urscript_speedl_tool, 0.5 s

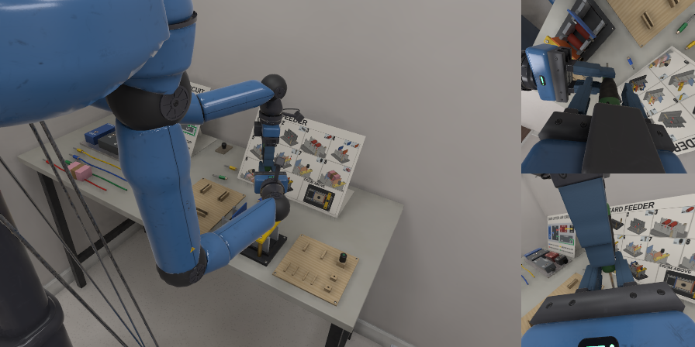R 55 641 967, -9 10 99, 100 0 9, 27. L 53 606 969, -1 100 -1, -8 1 100, 56. Base. Camera 855, 3 57 82, 100 -5 0

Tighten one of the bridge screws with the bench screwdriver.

speedl(in_tool([0.000, 0.000, 0.000, 0.00, 0.00, 0.00]), a=5) # right
rq_move(255) # right
speedl(in_tool([0.000, 0.000, 0.004, 0.00, 0.00, 0.00]), a=5) # left
rq_move(212) # left
set_base([0.000, 0.000, 0.000])
